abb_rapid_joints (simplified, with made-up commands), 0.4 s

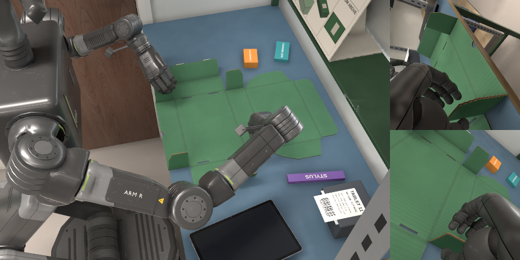R joints 59 15 -45 61 78 -84 -56, 541 -50 76, -7 0 -100, 4 100 0, 30, tips 15 25 124, 21 69 125, 4 72 125, -13 71 122, -27 73 109. L joints -13 37 12 135 71 -78 -73, 317 239 76, 47 0 -88, -3 100 -2, 29, tips 15 -26 124, 21 -69 125, 4 -71 125, -13 -71 121, -27 -73 109. Torso joints 306. Base. Camera 262 -725 1036, 9 62 -78, 98 -20 -4
T_ROB_R: MoveAbsJ [59.5,14.5,-45.1,61.4,77.9,-83.7,-55.6], v10, fine, tool0;
T_ROB_R: g_MoveTo 29.8;
T_ROB_R: Set_thumb [15.4,25.5,123.6];
T_ROB_R: Set_index [20.9,68.9,125.1];
T_ROB_R: Set_middle [4.0,71.6,124.7];
T_ROB_R: Set_ring [-12.5,71.3,121.7];
T_ROB_R: Set_little [-27.5,72.9,109.3];
T_ROB_L: MoveAbsJ [-13.4,37.5,12.2,134.9,70.7,-78.1,-73.5], v10, fine, tool0;
T_ROB_L: g_MoveTo 29.2;
T_ROB_L: Set_thumb [15.4,-25.7,123.7];
T_ROB_L: Set_index [21.1,-68.8,124.9];
T_ROB_L: Set_middle [4.1,-70.9,124.9];
T_ROB_L: Set_ring [-12.6,-70.7,121.5];
T_ROB_L: Set_little [-27.5,-73.3,109.1];
Set_torso [305.7];
Set_base [0.0,0.0,0.0];

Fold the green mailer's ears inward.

T_ROB_R: MoveAbsJ [59.5,14.4,-45.2,61.2,77.9,-83.7,-56.0], v10, fine, tool0;
T_ROB_R: g_MoveTo 32.3;
T_ROB_R: Set_thumb [15.4,23.2,123.7];
T_ROB_R: Set_index [20.9,70.1,125.1];
T_ROB_R: Set_middle [4.0,70.4,125.9];
T_ROB_R: Set_ring [-12.6,70.6,121.7];
T_ROB_R: Set_little [-27.3,73.2,109.6];
T_ROB_L: MoveAbsJ [-13.4,37.5,12.0,134.9,70.4,-78.0,-73.6], v10, fine, tool0;
T_ROB_L: g_MoveTo 32.8;
T_ROB_L: Set_thumb [15.4,-22.8,124.5];
T_ROB_L: Set_index [21.1,-70.7,125.6];
T_ROB_L: Set_middle [4.1,-69.9,124.9];
T_ROB_L: Set_ring [-12.6,-70.6,121.5];
T_ROB_L: Set_little [-27.4,-73.1,109.1];
Set_base [0.1,0.2,0.0];
